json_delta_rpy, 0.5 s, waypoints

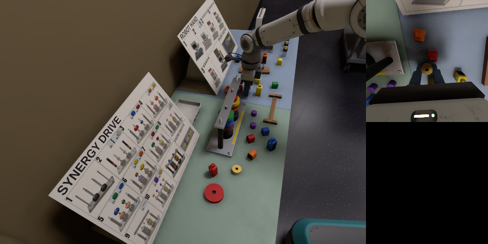R 491 -526 22, 0 1 -100, -28 -96 -1, 27. Camera 621 206 638, 15 -66 -73, -99 -9 -12

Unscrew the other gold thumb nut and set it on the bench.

{"arm": {"position": {"x": -0.2, "y": 0.7, "z": -8.6}, "rotation": {"roll": -0.1, "pitch": 0.0, "yaw": -0.4}, "grip": 0.42}}
